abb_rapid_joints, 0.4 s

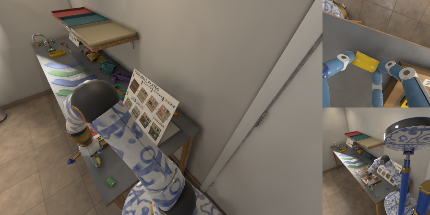R joints -17 34 3 109 -2 36 32, 479 146 44, 1 1 -100, 98 -19 0, 32, tips 0 -50 147, 9 7 147, -8 7 147. Torso joints 476. Base. Head -39 45. Camera 4 100 743, 55 -44 -70, -63 -78 0
MoveAbsJ [-16.8,34.4,2.9,109.0,-2.4,36.2,32.0], vmax, fine, tool0;
g_MoveTo 32.2;
Set_thumb [0.0,-50.2,147.2];
Set_index [9.2,6.9,147.5];
Set_middle [-8.1,6.8,147.0];
Set_torso [475.6];
Set_base [0.0,0.0,0.0];
Set_head [-38.8,44.8];

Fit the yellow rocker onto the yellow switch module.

MoveAbsJ [-16.9,34.3,2.5,108.7,-2.1,36.7,32.7], vmax, fine, tool0;
g_MoveTo 28.5;
Set_thumb [0.0,-46.2,147.0];
Set_index [9.9,6.4,147.5];
Set_middle [-8.9,5.3,146.8];
Set_base [0.0,0.1,0.0];
